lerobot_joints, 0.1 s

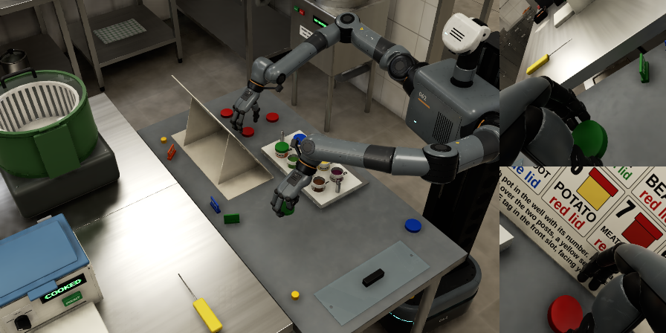R joints 43 97 -54 99 100 -39 -3, 587 -470 48, 0 0 -100, 96 26 0, 66, tips 16 6 124, 27 88 125, 6 88 125, -13 40 67. L joints 99 38 -89 69 -108 70 -106, 681 19 106, 1 0 -100, -96 -29 -1, 44, tips 16 -15 124, 26 -76 125, 6 -76 125, -13 -42 57. Torso joints 582. Base. Camera 1240 1019 1349, -29 -67 -68, -90 43 -3
{"right_j1.pos": 42.9, "right_j2.pos": 97.3, "right_j3.pos": -54.2, "right_j4.pos": 98.8, "right_j5.pos": 99.8, "right_j6.pos": -39.0, "right_j7.pos": -2.8, "right_grip.pos": 68, "right_thumb_x.pos": 16.5, "right_thumb_y.pos": 5.6, "right_thumb_z.pos": 123.6, "right_index_x.pos": 27.3, "right_index_y.pos": 87.7, "right_index_z.pos": 124.9, "right_middle_x.pos": 5.6, "right_middle_y.pos": 88.0, "right_middle_z.pos": 124.7, "right_ring_x.pos": -13.1, "right_ring_y.pos": 40.3, "right_ring_z.pos": 66.6, "left_j1.pos": 99.0, "left_j2.pos": 37.5, "left_j3.pos": -88.9, "left_j4.pos": 68.5, "left_j5.pos": -108.4, "left_j6.pos": 70.4, "left_j7.pos": -106.1, "left_grip.pos": 46, "left_thumb_x.pos": 16.3, "left_thumb_y.pos": -14.9, "left_thumb_z.pos": 123.5, "left_index_x.pos": 26.2, "left_index_y.pos": -75.8, "left_index_z.pos": 124.7, "left_middle_x.pos": 5.6, "left_middle_y.pos": -75.6, "left_middle_z.pos": 124.6, "left_ring_x.pos": -13.5, "left_ring_y.pos": -42.3, "left_ring_z.pos": 56.8, "t1.pos": 581.7, "forward.pos": 0.0, "left.pos": 0.0, "turn_left.pos": 0.0}

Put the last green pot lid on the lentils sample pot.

{"right_j1.pos": 42.9, "right_j2.pos": 97.3, "right_j3.pos": -54.2, "right_j4.pos": 98.8, "right_j5.pos": 99.7, "right_j6.pos": -38.9, "right_j7.pos": -2.8, "right_grip.pos": 69, "right_thumb_x.pos": 16.6, "right_thumb_y.pos": 5.3, "right_thumb_z.pos": 123.6, "right_index_x.pos": 27.7, "right_index_y.pos": 87.8, "right_index_z.pos": 124.9, "right_middle_x.pos": 5.6, "right_middle_y.pos": 88.2, "right_middle_z.pos": 124.8, "right_ring_x.pos": -13.3, "right_ring_y.pos": 40.8, "right_ring_z.pos": 66.4, "left_j1.pos": 101.0, "left_j2.pos": 36.8, "left_j3.pos": -89.3, "left_j4.pos": 74.5, "left_j5.pos": -108.4, "left_j6.pos": 76.3, "left_j7.pos": -96.2, "left_grip.pos": 30, "left_thumb_x.pos": 18.3, "left_thumb_y.pos": -24.1, "left_thumb_z.pos": 122.6, "left_index_x.pos": 26.2, "left_index_y.pos": -70.8, "left_index_z.pos": 123.6, "left_middle_x.pos": 5.6, "left_middle_y.pos": -71.0, "left_middle_z.pos": 123.6, "left_ring_x.pos": -13.3, "left_ring_y.pos": -41.5, "left_ring_z.pos": 57.2, "t1.pos": 581.7, "forward.pos": -0.1, "left.pos": 0.0, "turn_left.pos": 0.0}
